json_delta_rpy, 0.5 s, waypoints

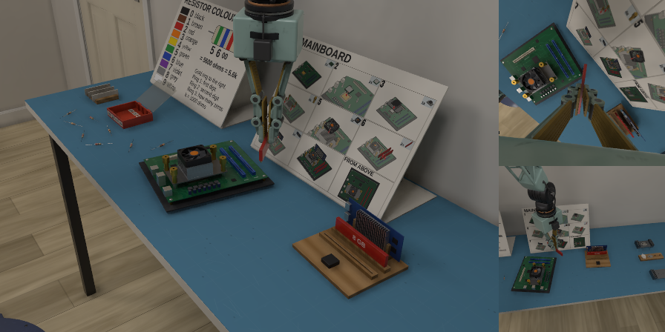R 684 -388 149, 0 0 -100, 63 -78 0, 5. Camera 75 -1125 632, 52 68 -51, 79 -61 0

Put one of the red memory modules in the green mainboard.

{"arm": {"position": {"x": 7.3, "y": 66.7, "z": 0.0}, "rotation": {"roll": 0.3, "pitch": 0.1, "yaw": 35.6}, "grip": 0.00}}
